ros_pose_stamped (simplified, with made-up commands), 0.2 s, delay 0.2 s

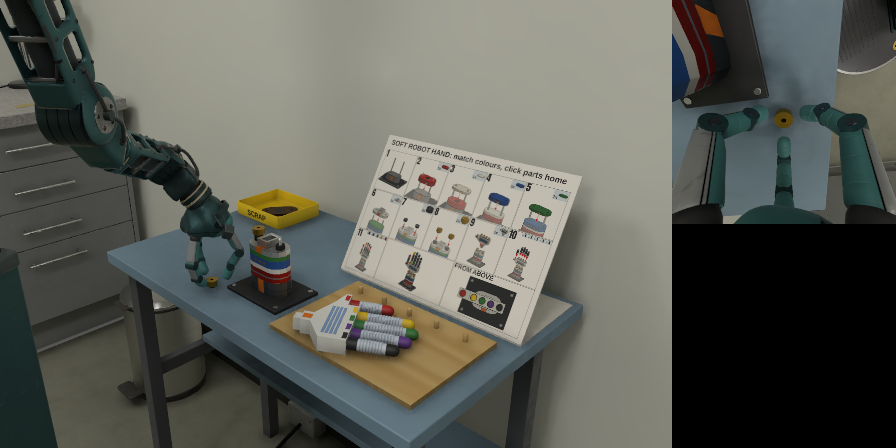R 443 -10 29, 0 0 -100, -47 88 0, 44, tips 0 -30 152, 26 15 152, -26 15 152. Base. Camera -506 -655 590, 86 34 -38, 37 -93 -1
pose: {position: {x: 0.4429, y: -0.0099, z: 0.0295}, orientation: {x: 0.245, y: -0.970, z: -0.002, w: 0.000}}
gripper: {position: 0.0438}
thumb: {thumb_x: 0.0000, thumb_y: -0.0301, thumb_z: 0.1524}
index: {index_x: 0.0260, index_y: 0.0150, index_z: 0.1521}
middle: {middle_x: -0.0264, middle_y: 0.0152, middle_z: 0.1521}
base: {forward: 0.0000, left: 0.0000, turn_left: 0.000}

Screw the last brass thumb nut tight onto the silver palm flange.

pose: {position: {x: 0.4423, y: -0.0101, z: 0.0173}, orientation: {x: 0.245, y: -0.970, z: -0.002, w: 0.000}}
gripper: {position: 0.0437}
thumb: {thumb_x: 0.0000, thumb_y: -0.0297, thumb_z: 0.1517}
index: {index_x: 0.0258, index_y: 0.0153, index_z: 0.1520}
middle: {middle_x: -0.0254, middle_y: 0.0148, middle_z: 0.1528}
